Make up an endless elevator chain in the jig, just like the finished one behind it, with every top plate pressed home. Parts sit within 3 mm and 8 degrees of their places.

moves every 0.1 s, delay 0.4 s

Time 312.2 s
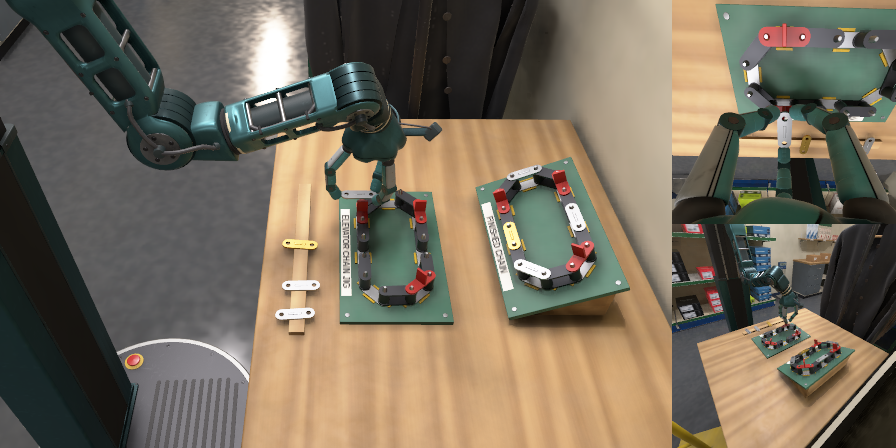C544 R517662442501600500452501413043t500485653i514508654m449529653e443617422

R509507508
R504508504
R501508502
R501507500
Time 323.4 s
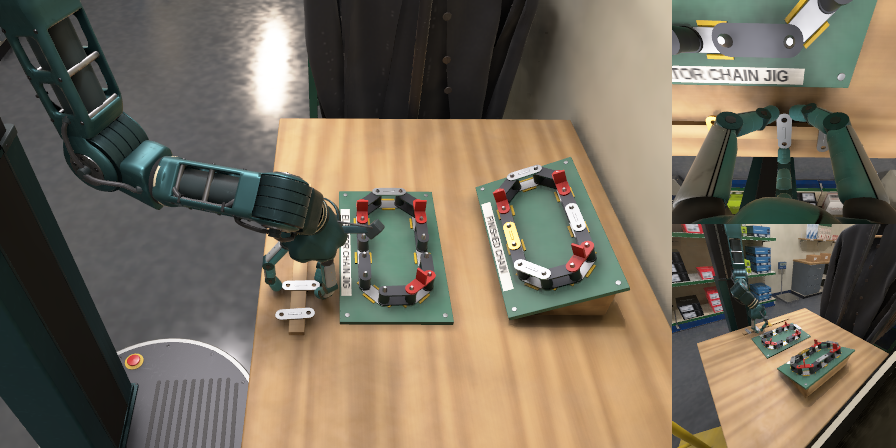C544 R492680405500600500452500413045t500484652i514508653m448530652e423622416

Rt500504498i496498498
R500498500
R500495500
R500491500
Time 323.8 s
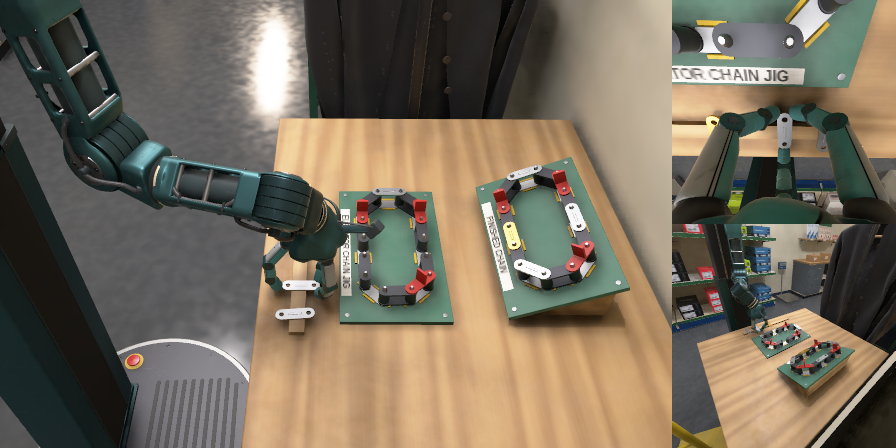C544 R492680406500600500452500413043t500485654i514508654m449529652e423622416

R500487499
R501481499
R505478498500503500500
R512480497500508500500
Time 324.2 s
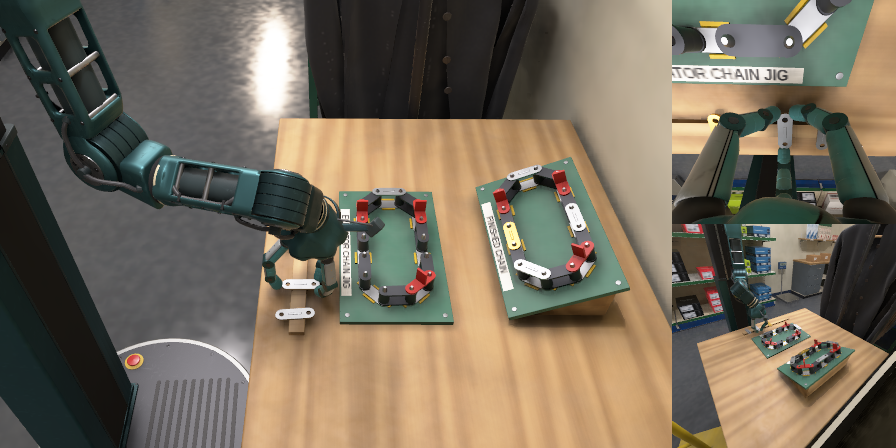C544 R492678405500600500452500412043t500486653i514508653m449529652e423622416

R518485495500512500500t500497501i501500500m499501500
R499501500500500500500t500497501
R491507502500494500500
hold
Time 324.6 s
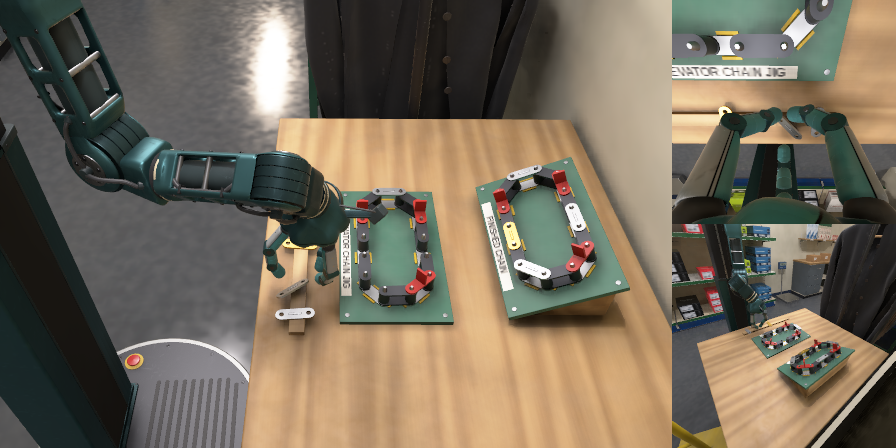C544 R494670405500600500449500414037t500489652i511506652m452528652e424622415

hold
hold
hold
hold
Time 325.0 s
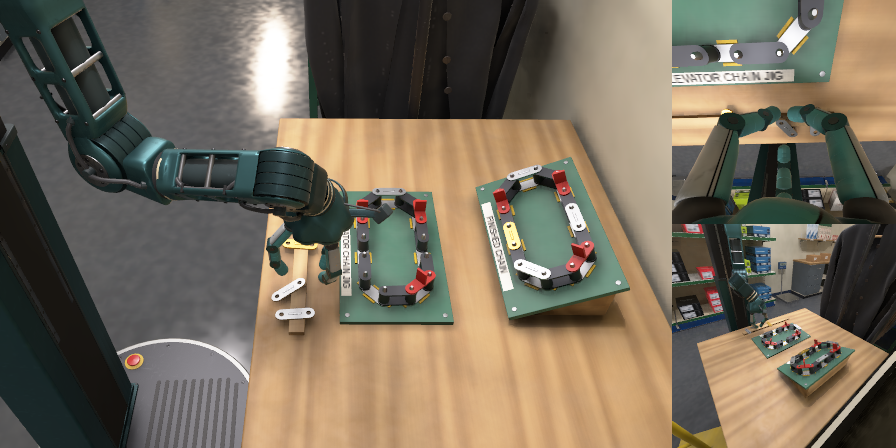C544 R494670404500600500447500415040t500486652i512507652m451528652e424621415

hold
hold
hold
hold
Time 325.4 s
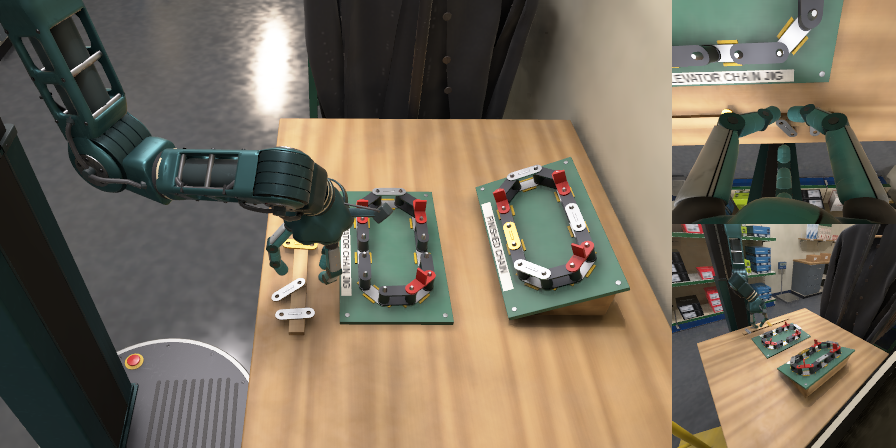C544 R494670404500600500447500415040t500486652i512507652m451529652e425621415

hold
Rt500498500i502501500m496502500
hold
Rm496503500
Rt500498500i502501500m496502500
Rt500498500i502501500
